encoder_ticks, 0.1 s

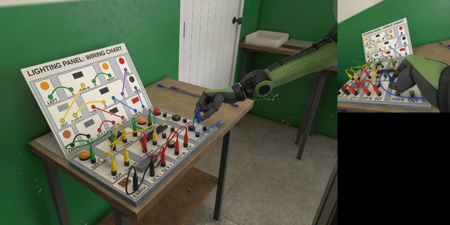R joints -30 17 95 -2 78, 364 -232 915, 56 54 -63, 72 -69 5, 0, tips 16 37 124, 16 59 126, 6 45 62, -10 43 55. Torso joints 923. Camera 473 528 1332, -1 -88 -47, -100 0 1
1701,2242,3124,2026,2938,0,16,37,124,16,59,126,6,45,62,-10,43,55,923

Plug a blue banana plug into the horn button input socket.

1701,2242,3124,2026,2939,0,17,50,119,18,45,121,6,45,62,-10,43,56,923
